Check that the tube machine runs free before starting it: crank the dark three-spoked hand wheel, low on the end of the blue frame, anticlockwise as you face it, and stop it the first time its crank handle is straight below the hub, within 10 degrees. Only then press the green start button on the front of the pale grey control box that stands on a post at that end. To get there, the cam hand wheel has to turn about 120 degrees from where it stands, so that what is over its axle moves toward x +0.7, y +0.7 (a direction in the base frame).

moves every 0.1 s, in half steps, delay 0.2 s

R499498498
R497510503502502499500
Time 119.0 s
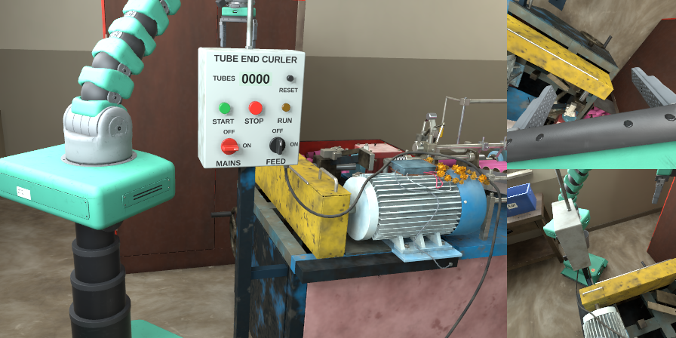C517 R488520666500600499414500551110e456459616

R491532510504504500500
R487552514509506500500
R486562519514512498500
R483570521519516498500
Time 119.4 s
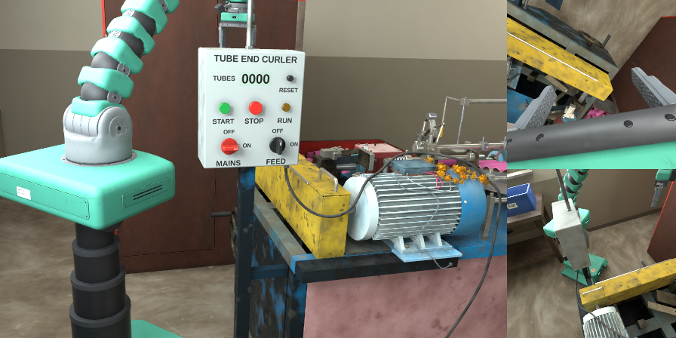C517 R486528668500600503415498553110e455460615

R481580526523518499500
R478584525527520497500
R477590523527522497500
R477590518523522499500
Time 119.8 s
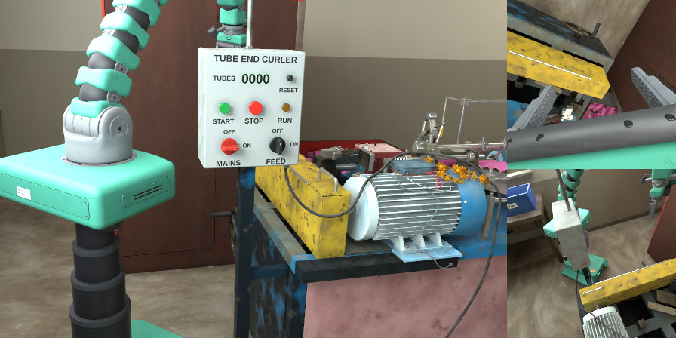C517 R483546673502598518423490563110e452462612

R477590517521520498500
R474592516520520496500
R475592513518522497500
R475592508516522497500
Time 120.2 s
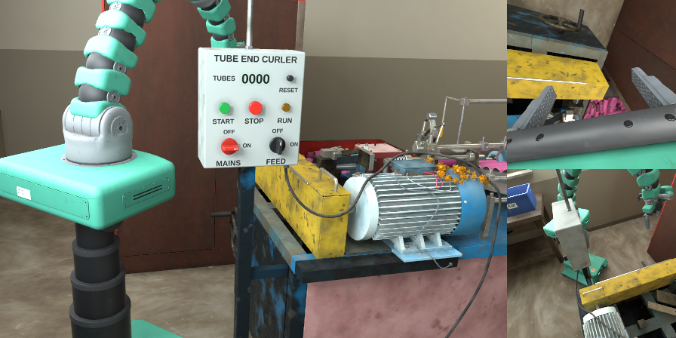C517 R478568678508594533434481573110e449470613

R475592508515522495500
R475592508514522496500
R475594507512522497500
R475594507512522497500
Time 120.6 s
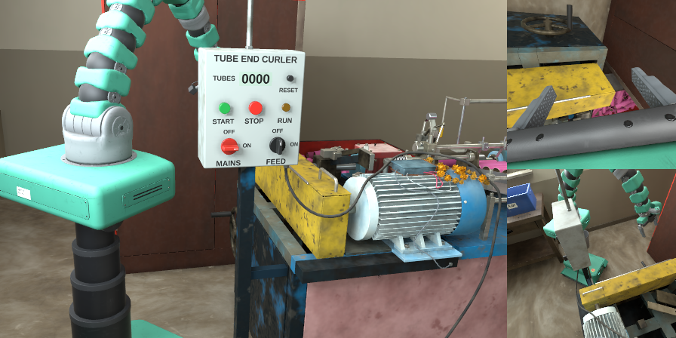C517 R472589680516590541447473580110e445482619

R476594506514524496500
R477594503514524496500
R477594503513528494500
R483588505510528493500
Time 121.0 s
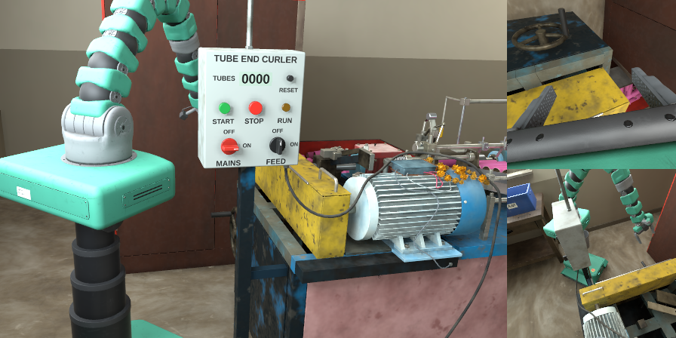C517 R467611681525585545461466586110e440499629

R485586506508524494500
R488582507508518494500
R492566506506510498500
R496542506504504498500
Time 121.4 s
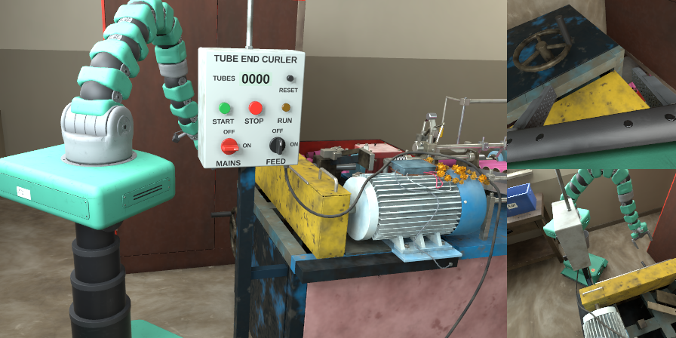C517 R464631683537581545475462589110e432519640

R498518505
R496502502
R497496499500500500500
hold
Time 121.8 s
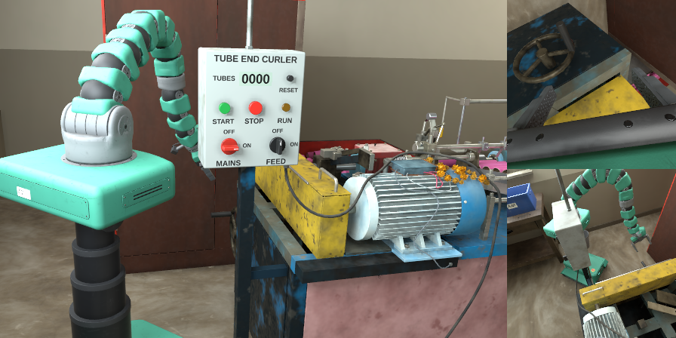C517 R464637684538580546476461589110e432525642

R500496500
hold
hold
R500494500
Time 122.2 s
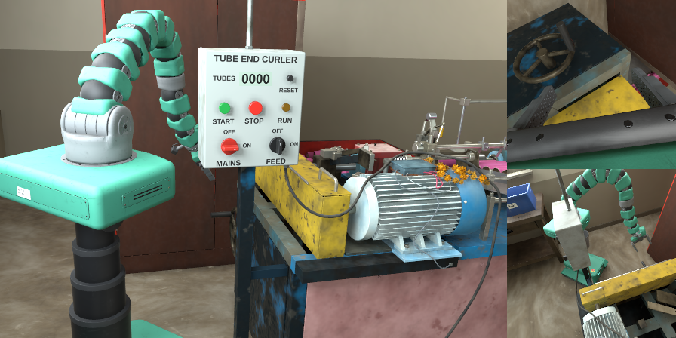C517 R464637684538580545477461589110e431525642

R500492500
hold
hold
hold
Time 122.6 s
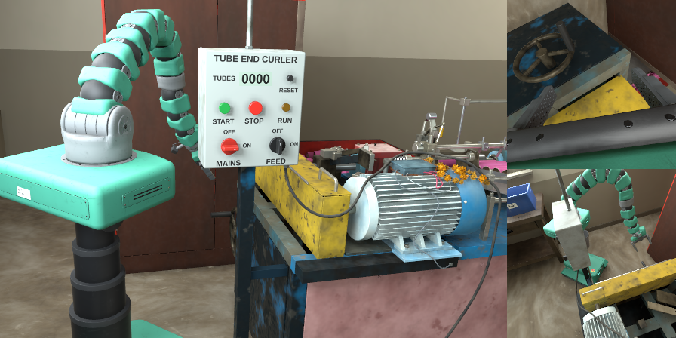C517 R464637684538580545477461589110e431524642

R499502498
R499512498e498514501
R500526500e499530498
R500536500e500540500
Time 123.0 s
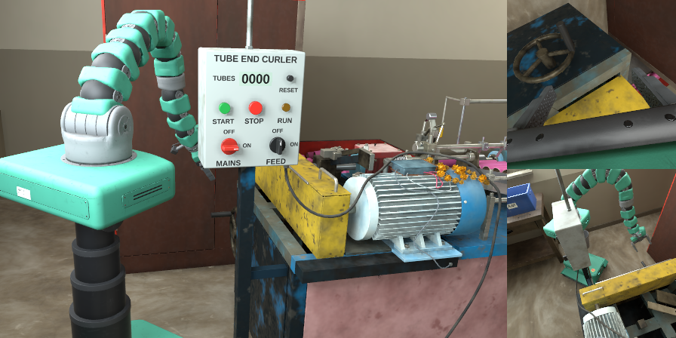C517 R464638683538580545477461589110e431526642

R500546500e501550502
R499556498e500558504
R500554500e502554504
R500542500e501546502
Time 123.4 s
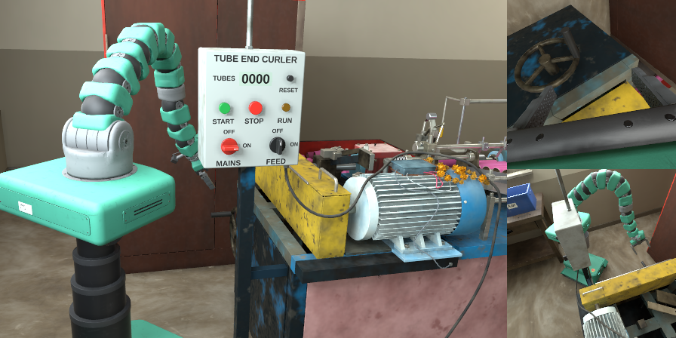C517 R464650684538581545477461589110e431537642

R499538498e500542500
R499540498e502544499
R498542501e500544500
R498538501e500542500
